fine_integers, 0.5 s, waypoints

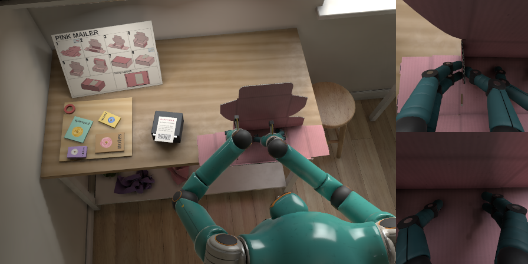R 538 -21 822, 61 -5 -79, 0 -100 7, 73, tips 0 -45 145, 12 44 147, -12 47 146. L 534 119 863, 50 -2 -87, -4 -100 0, 0, tips 0 11 145, 12 -6 146, -12 -4 147. Base. Camera -128 297 2286, 44 -2 -90, -9 -100 -3
53761,-2116,82170,29110,418,9915,7308,0,-4495,14505,1151,4378,14681,-1151,4667,14575,53397,11886,86313,30210,-620,8045,0,0,1080,14522,1152,-623,14633,-1151,-422,14691,0,0,0

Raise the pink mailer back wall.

53942,-2622,80664,28991,438,9642,7195,0,-4483,14605,1151,4416,14682,-1152,4391,14671,52279,11947,85015,30151,-635,8445,4,0,-1653,12847,1151,1379,13582,-1151,1983,13235,-6,-2,-1
